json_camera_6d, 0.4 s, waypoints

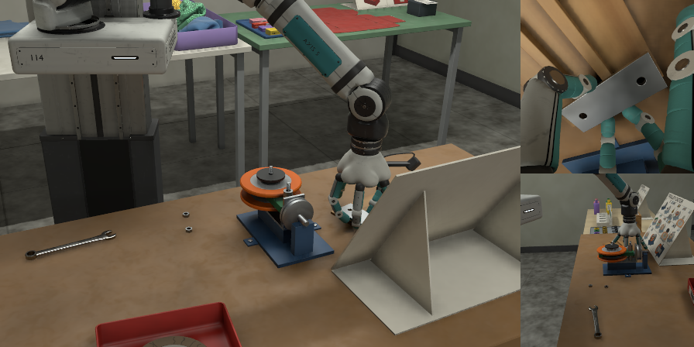R 204 87 1263, -1 89 45, -79 27 -55, 42, tips 0 -32 146, 100 -33 140, 15 22 146, -15 23 146, -94 -30 143. Camera 664, 1 -89 -45
{"arm": {"position": [0.204, 0.087, 1.263], "rotation": [0.618, 0.356, -0.701, -0.786, 0.272, -0.554], "gripper": 0.042, "thumb": [0.000, -0.032, 0.146], "index": [0.100, -0.033, 0.140], "middle": [0.015, 0.022, 0.146], "ring": [-0.015, 0.023, 0.146], "little": [-0.094, -0.030, 0.143]}}

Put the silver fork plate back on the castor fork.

{"arm": {"position": [0.204, 0.081, 1.260], "rotation": [0.618, 0.356, -0.701, -0.787, 0.272, -0.554], "gripper": 0.027, "thumb": [0.000, -0.016, 0.140], "index": [0.100, -0.032, 0.140], "middle": [0.011, 0.009, 0.141], "ring": [-0.011, 0.011, 0.141], "little": [-0.090, -0.030, 0.145]}}
